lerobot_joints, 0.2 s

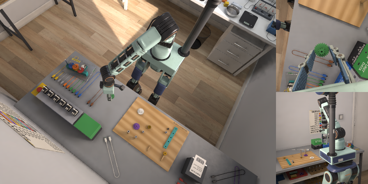R joints -14 34 -35 110 27 44 21, 477 -105 153, 0 0 -100, 83 55 0, 50. Torso joints 405. Base. Camera 781 187 1173, -39 -14 -91, -56 82 11
{"j1.pos": -14.2, "j2.pos": 33.9, "j3.pos": -34.5, "j4.pos": 110.2, "j5.pos": 27.3, "j6.pos": 44.1, "j7.pos": 20.5, "grip.pos": 36, "t1.pos": 405.0, "forward.pos": 0.0, "left.pos": 0.0, "turn_left.pos": 0.0}

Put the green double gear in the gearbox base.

{"j1.pos": -7.0, "j2.pos": 34.5, "j3.pos": -35.2, "j4.pos": 108.4, "j5.pos": 27.6, "j6.pos": 45.6, "j7.pos": 12.7, "grip.pos": 32, "t1.pos": 405.0, "forward.pos": -0.1, "left.pos": 0.0, "turn_left.pos": 0.0}
